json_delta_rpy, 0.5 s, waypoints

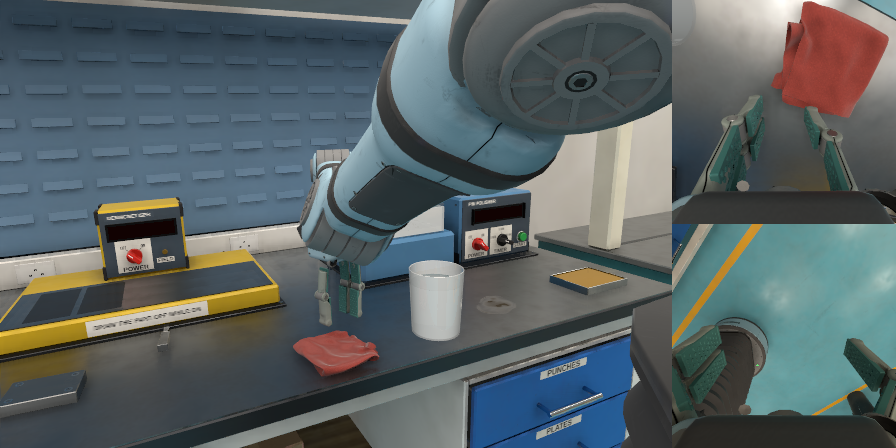R 521 -388 161, 0 0 -100, 0 -100 0, 120. L 450 490 50, 0 0 -100, -92 40 0, 44. Camera -171 233 339, 90 37 -21, 37 -93 -4

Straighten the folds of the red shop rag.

{"right": {"position": {"x": -0.5, "y": 0.4, "z": -0.1}}, "left": {"position": {"x": -3.8, "y": -22.9, "z": -0.4}, "rotation": {"roll": -0.1, "pitch": -0.1, "yaw": -17.6}}}
